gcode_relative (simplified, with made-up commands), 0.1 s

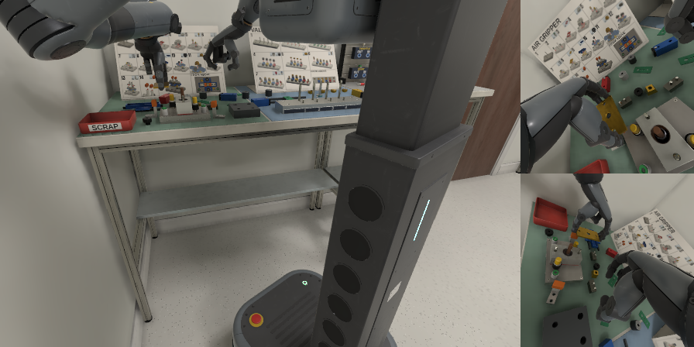R 511 -29 987, 1 1 -100, 89 46 1, 21, tips 17 21 108, 26 72 109, 6 44 75, -13 40 67. L 601 148 951, -2 0 -100, -92 38 1, 76, tips 17 -2 124, 28 -95 124, 6 -95 124, -14 -43 57. Base. Camera -278 454 1104, 68 -55 -48, -63 -78 1

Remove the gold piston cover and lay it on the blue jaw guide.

T1 G91 G1 X0.0 Y0.0 Z0.0 A0.0 B0.0 C0.0 S20.4
T2 G91 G1 X21.7 Y8.5 Z-9.8 A0.0 B0.0 C0.0 S60.5
